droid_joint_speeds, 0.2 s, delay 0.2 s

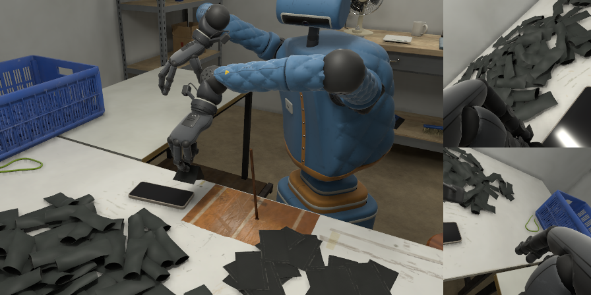R joints 132 5 -88 86 -101 90 -100, 592 56 233, 0 0 -100, 100 0 0, 96, tips 17 -13 122, 29 106 124, 6 107 125, -18 107 121. L joints -40 137 56 103 73 -77 96, 652 300 116, 0 0 -100, -80 -61 0, 0, tips 15 -37 125, 24 -50 125, 6 -50 125, -14 -42 56. Torso joints 156. Camera 810 1098 573, -27 -85 -45, -95 30 1

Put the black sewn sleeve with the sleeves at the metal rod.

[0.00, 0.00, 0.00, 0.00, 0.00, 0.00, 0.00, 0.00, 0.000, 0.000, 0.000, 0.000, 0.000, 0.000, 0.000, 0.000, 0.000, 0.000, 0.000, 0.000, 0.12, -0.19, -0.05, -0.07, 0.08, 0.02, -0.36, 1.00, 0.000, 0.000, 0.000, 0.000, 0.000, 0.000, 0.000, 0.000, 0.000, 0.000, 0.000, 0.000, 0.000]
